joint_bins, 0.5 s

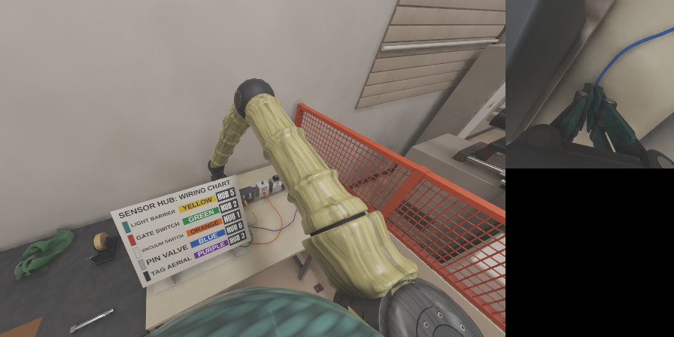R joints 110 4 13 82 -28 -30 95, 829 -150 883, 1 0 -100, 94 35 1, 3. Torso joints 819. Base. Camera 127 -36 1676, 69 -32 -65, -42 -91 0

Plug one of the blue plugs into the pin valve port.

120 122 128 103 140 114 138 0 128 128 128 128
